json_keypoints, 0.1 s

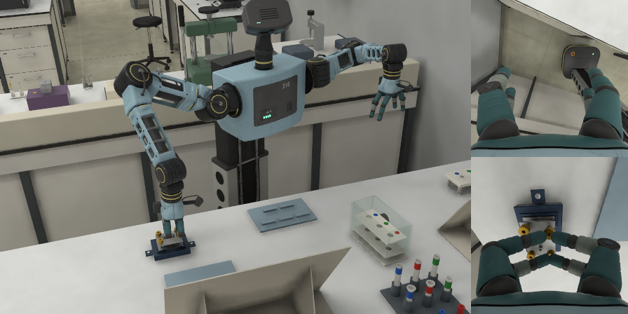R 248 -516 62, -3 -7 -100, 93 -38 0, 4, tips 19 -11 110, 19 10 108, -19 6 108, -19 -6 107. L 279 402 211, 0 0 -100, 0 -100 0, 112, tips 19 66 131, 19 -66 131, -19 -66 131, -19 66 131. Base. Camera 1361 -1053 988, -72 50 -48, 59 81 -4
{"right": {"points": [251.9, -507.7, 181.3, 236.8, -510.9, 61.7, 259.4, -520.2, 61.6], "thumb": [18.6, -11.0, 109.9], "index": [18.6, 9.7, 107.9], "middle": [-18.6, 5.6, 107.5], "ring": [-18.6, -5.7, 107.2]}, "left": {"points": [278.9, 402.0, 331.1, 278.7, 336.3, 211.0, 278.7, 468.0, 211.1], "thumb": [18.6, 66.1, 131.0], "index": [18.6, -66.1, 131.0], "middle": [-18.6, -66.1, 131.0], "ring": [-18.6, 66.1, 131.0]}, "base": [0.0, 0.0, 0.000]}

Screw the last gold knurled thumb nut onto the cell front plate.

{"right": {"points": [251.8, -507.4, 174.9, 238.7, -511.6, 55.3, 257.2, -519.2, 55.2], "thumb": [18.6, -4.8, 105.1], "index": [18.6, 1.8, 103.1], "middle": [-18.6, 0.6, 104.1], "ring": [-18.6, -0.7, 103.8]}, "left": {"points": [278.9, 402.0, 331.0, 278.6, 336.3, 211.0, 278.6, 468.0, 211.1]}, "base": [-0.1, 0.0, 0.000]}
